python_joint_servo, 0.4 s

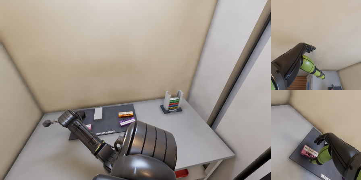R joints 18 13 20 96 -21 -82 37, 481 -499 866, 6 -11 -99, 47 -88 12, 59, tips 15 10 124, 23 83 126, 6 83 125, -10 40 66, -21 39 59. L joints 136 22 -61 77 81 -103 116, 434 44 1546, 43 -68 -59, -80 -59 10, 96, tips 15 12 123, 21 -106 124, 4 -106 125, -13 -107 122, -28 -104 102. Torso joints 460. Base. Head -79 33. Camera 40 -88 1448, 16 -82 -55, -98 -19 0
right.servo_j([0.317, 0.234, 0.344, 1.672, -0.371, -1.438, 0.645])
right.gripper.move(0.059)
right.move_thumb(0.015, 0.010, 0.124)
right.move_index(0.023, 0.083, 0.126)
right.move_middle(0.006, 0.083, 0.125)
right.move_ring(-0.010, 0.040, 0.066)
right.move_little(-0.021, 0.039, 0.059)
left.servo_j([2.379, 0.378, -1.057, 1.349, 1.406, -1.801, 2.023])
left.gripper.move(0.096)
left.move_thumb(0.015, 0.012, 0.123)
left.move_index(0.021, -0.106, 0.124)
left.move_middle(0.004, -0.106, 0.125)
left.move_ring(-0.013, -0.107, 0.122)
left.move_little(-0.028, -0.104, 0.102)
torso.move(0.460)
base.move(0.000, 0.000, 0.000)
head.move(-1.379, 0.583)

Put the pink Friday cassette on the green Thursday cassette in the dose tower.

right.servo_j([0.287, 0.214, 0.345, 1.620, -0.391, -1.365, 0.689])
right.move_thumb(0.015, 0.009, 0.124)
right.move_little(-0.022, 0.040, 0.058)
head.move(-1.378, 0.583)
